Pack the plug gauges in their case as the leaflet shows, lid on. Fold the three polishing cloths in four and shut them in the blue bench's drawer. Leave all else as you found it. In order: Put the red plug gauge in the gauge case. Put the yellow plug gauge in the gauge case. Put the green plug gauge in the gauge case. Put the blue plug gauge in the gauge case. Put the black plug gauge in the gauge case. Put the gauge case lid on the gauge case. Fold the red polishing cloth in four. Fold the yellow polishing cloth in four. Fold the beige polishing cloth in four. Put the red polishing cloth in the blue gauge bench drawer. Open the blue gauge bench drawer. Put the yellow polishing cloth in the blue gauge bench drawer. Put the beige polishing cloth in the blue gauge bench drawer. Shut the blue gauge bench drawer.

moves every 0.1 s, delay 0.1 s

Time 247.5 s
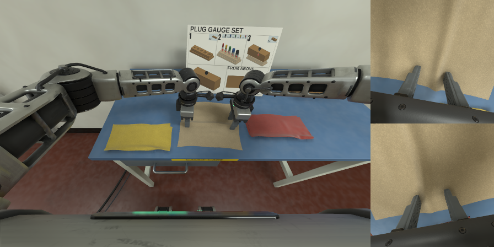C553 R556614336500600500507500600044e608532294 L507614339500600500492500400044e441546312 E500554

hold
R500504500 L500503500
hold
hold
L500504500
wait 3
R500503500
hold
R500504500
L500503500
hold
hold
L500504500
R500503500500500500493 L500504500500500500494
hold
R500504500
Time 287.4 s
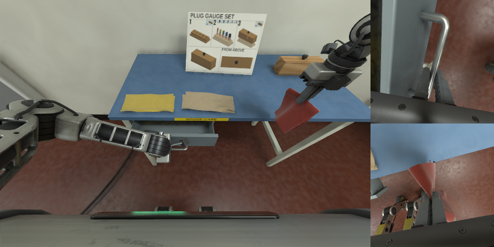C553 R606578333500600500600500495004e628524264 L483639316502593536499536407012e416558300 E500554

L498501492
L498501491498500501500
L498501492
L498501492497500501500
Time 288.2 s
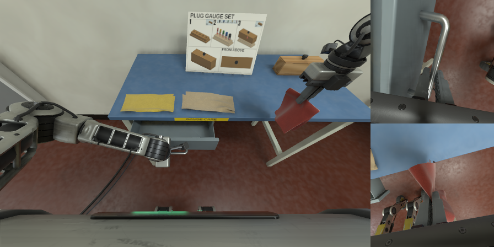C553 R606578333500600500600500495004e628524264 L483639311502595532498532405012e416559299 E500554

L498502492498500501500
L499502491497500501500
L499501491
L499501491498501501500
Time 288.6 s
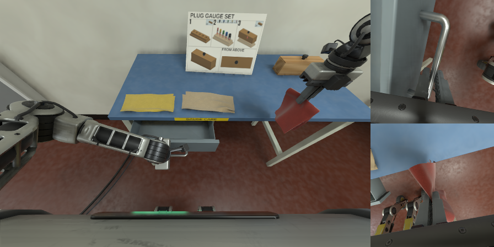C553 R606578333500600500600500495004e628524264 L483638308502595531499531405012e416559299 E500554

L499501492498501501500
L499501492
L499501492497501501500
L499501491
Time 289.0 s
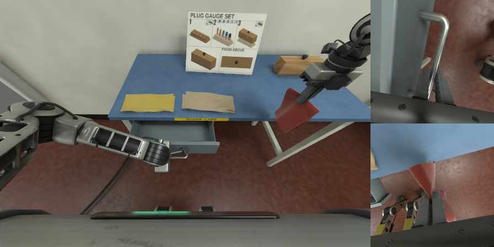C553 R606578333500600500600500495004e628524264 L483638305501596529498529404012e416559299 E500554

L499501492
L499501491498500501500
L499501492
L499501492497501500500
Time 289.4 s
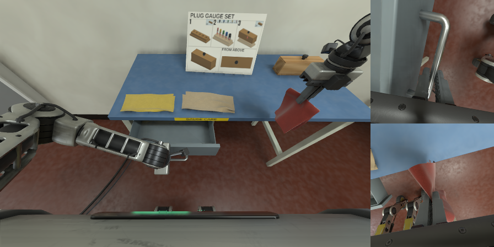C553 R606578333500600500600500495004e628524264 L483638303501596528499528404012e416560299 E500554

L499501492
L499501492
L499501491498500501500
L499501491
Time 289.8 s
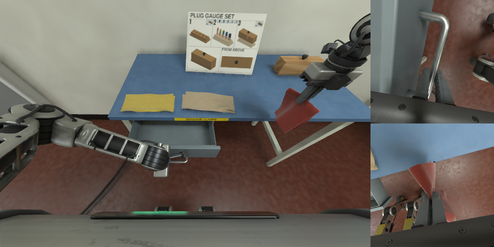C553 R606578333500600500600500495004e628524264 L483638300502597526498526403012e415560298 E500554

L499501492498501501500
L499500492497501501500
L499500491
L499500491
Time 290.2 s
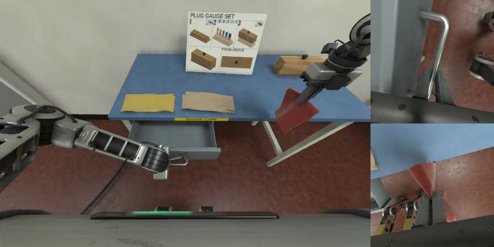C553 R606578333500600500600500495004e628524264 L483638298501597524498524403012e416561298 E500554

L499501492498501501500
L499501492
L499501492498501501500
L499501491497500501500
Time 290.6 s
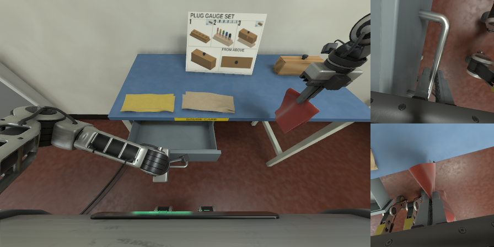C553 R606578333500600500600500495004e628524264 L483638295501597523498523403012e416561298 E500554

L499501491
L499501491498501500500
L499501492498501500500
L499501492
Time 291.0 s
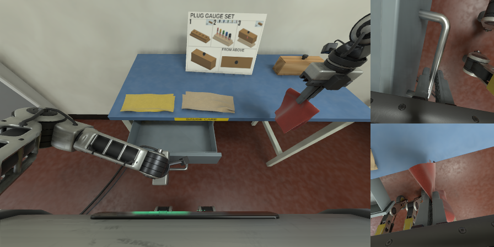C553 R606578333500600500600500495004e628524264 L483638292501598521499521402012e416562297 E500554

L499501491498501501500
L499501491497501501500
L499501491
L499501491498501500500
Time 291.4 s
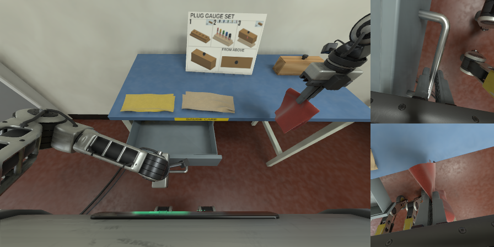C553 R606578333500600500600500495004e628524264 L483638290501598519498519402012e416563297 E500554

L499501491
L499501491498500501500
L499501491497500501500
L499501492
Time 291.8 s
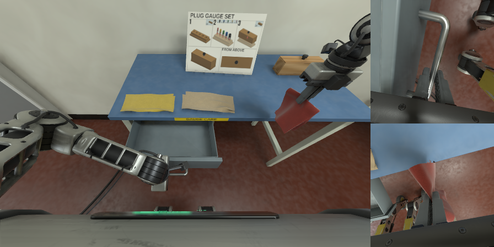C553 R606578333500600500600500495004e628524264 L483638287501598517499518402012e416564296 E500554

L499501492498501500500
L499501491498501500500
L499501491e502499501
L499501492498501501500
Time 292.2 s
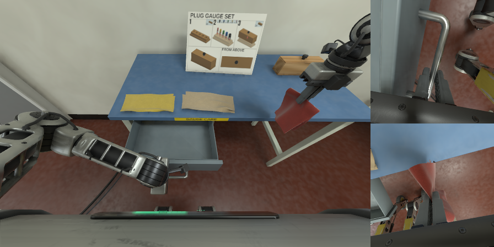C553 R606578333500600500600500495004e628524264 L483638284501599516499516401012e415564296 E500554

L499501492497501501500
L499501491
L499501492
L499501492498501501500
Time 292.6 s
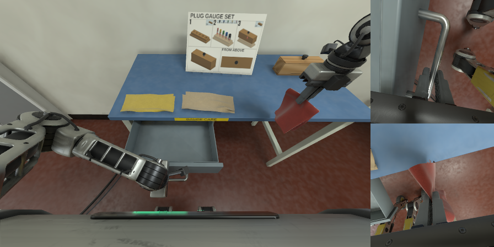C553 R606578333500600500600500495004e628524264 L483639282501599514498514401012e416564296 E500554

L498501492
L498501491497501500500
L498501491
L498501492498500501500
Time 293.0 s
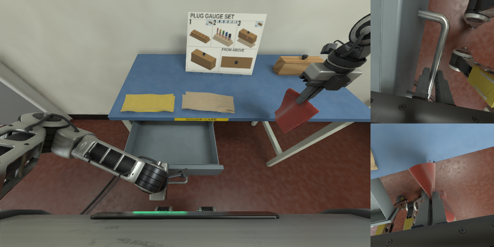C553 R606578333500600500600500495004e628524264 L482639279502599512498512401012e416565296 E500554

L498501492498500501500
L498501492498501501500
L498500491498501501500
L498501491498501501500
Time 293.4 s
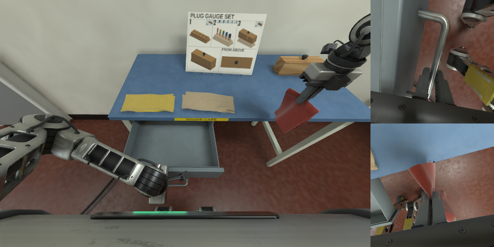C553 R606578333500600500600500495004e628524264 L482639277501599511498511401012e416566295 E500554

L499501492497501501500
L499501493
L499501495
hold
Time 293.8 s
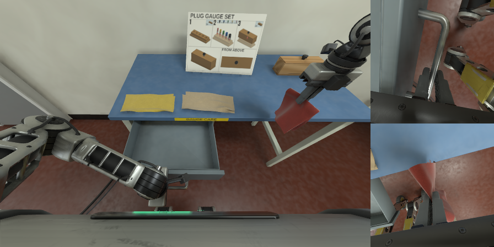C553 R606578333500600500600500495004e628524264 L482639275501600509498509400012e416567295 E500554

hold
L500500500500500500500
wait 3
L500500500500500500520
hold
hold
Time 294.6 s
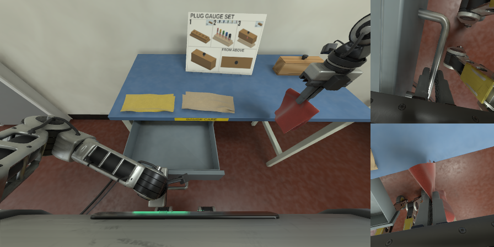C553 R606578333500600500600500495004e628524264 L482639274501600509499509400013e416567295 E500554

hold
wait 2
R496500499 L500495500499501501500
R490501497 L499488499
R484502494 L499478500
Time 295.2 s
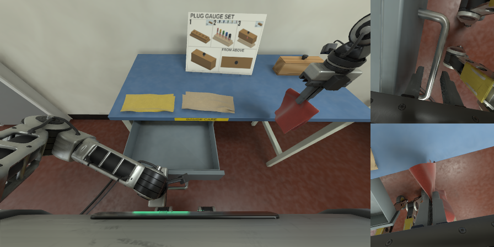C553 R606578332500600500600500495004e628524264 L482638274501600508498508400032e416566295 E500554

R479502492 L499470502
R476502491 L499466503
R474503490 L499465504500500500504
R473503490 L498468508500502500500
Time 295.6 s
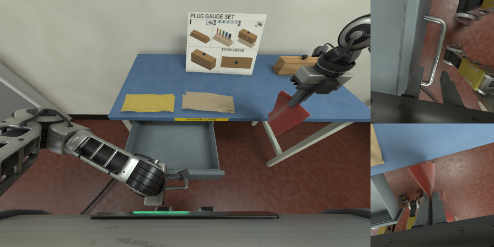C553 R597579329500600500600500495004e628524264 L482625275501600508498508400032e415562297 E500554

R473503490500499500500 L496474513500505500500
R473503491 L494482520499509501500
R473503490 L493488526499513501503
R474503490 L493491530499515501500
